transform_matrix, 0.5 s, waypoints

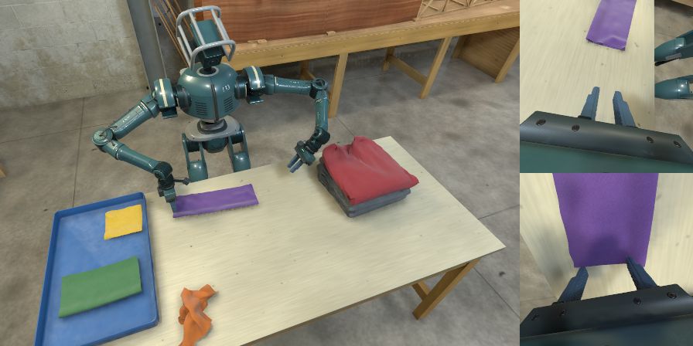R 397 -283 830, 0 0 -100, 100 8 1, 70. L 413 290 907, 0 -64 -77, -100 0 0, 26. Base. Camera 1403 -184 1938, -68 22 -70, 30 95 0
right matrix: -0.081 0.997 0.005 0.397 0.997 0.081 0.002 -0.283 0.002 0.005 -1.000 0.830; gripper: 0.070
left matrix: 0.000 -1.000 0.000 0.413 -0.765 0.000 -0.644 0.290 0.644 -0.001 -0.765 0.907; gripper: 0.026
base: 0.000 0.000 0.000

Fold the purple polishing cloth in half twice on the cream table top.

right matrix: -0.082 0.997 0.007 0.401 0.997 0.082 0.000 -0.253 0.000 0.007 -1.000 0.865
left matrix: -0.005 -1.000 -0.001 0.413 -0.768 0.004 -0.641 0.289 0.641 -0.002 -0.768 0.907
